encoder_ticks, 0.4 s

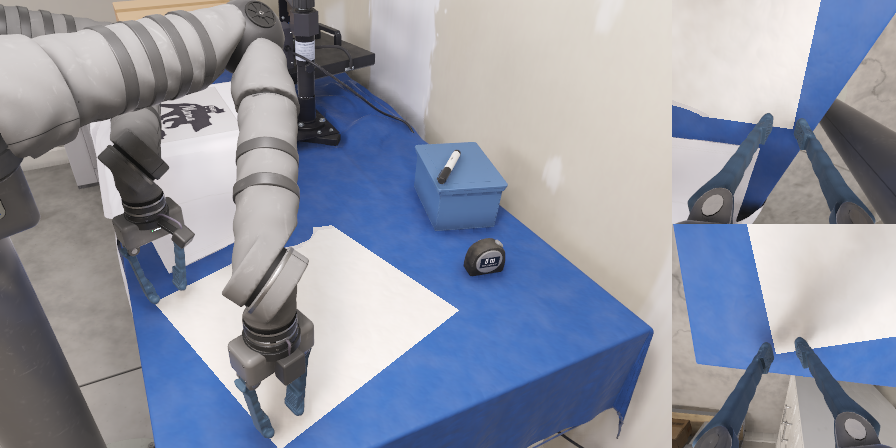R joints 92 -11 129 135 98 73 -59, 240 -431 41, 0 0 -100, 100 -3 0, 35. L joints 75 -2 -109 114 -141 96 -1, 251 -96 41, 0 0 -100, -100 3 0, 35. Camera 7 -785 664, 56 59 -59, 73 -69 1
3099,1922,3521,3583,3162,2873,1380,35,2896,2028,810,3342,446,3143,2034,35

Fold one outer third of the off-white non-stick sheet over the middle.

3050,1926,3541,3550,3205,2877,1379,35,2866,2025,780,3315,423,3117,2039,35
